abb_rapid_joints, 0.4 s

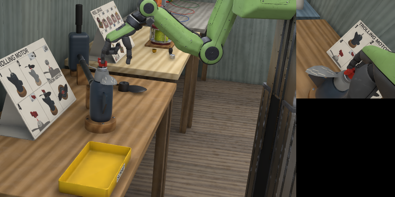R joints 11 -2 117 -91 -3, 508 -140 272, 0 0 -100, 100 5 0, 50, tips 15 4 125, 14 95 125, 6 43 74, -10 40 66. Torso joints 860. Base. Camera 635 1413 726, -15 -92 -36, -99 14 7
MoveAbsJ [10.8,-2.1,117.4,-91.3,-3.4], vmax, fine, tool0;
g_MoveTo 50.1;
Set_thumb [15.2,4.3,124.5];
Set_index [14.1,95.3,124.8];
Set_middle [6.0,43.5,74.1];
Set_ring [-10.1,40.2,66.0];
Set_torso [860.1];
Set_base [0.0,0.0,0.0];

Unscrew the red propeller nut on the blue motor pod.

MoveAbsJ [9.8,2.8,118.5,-91.4,4.8], vmax, fine, tool0;
g_MoveTo 46.0;
Set_thumb [15.2,3.7,124.4];
Set_index [15.9,87.9,125.3];
Set_middle [6.0,43.5,74.2];
Set_ring [-10.1,40.2,66.1];
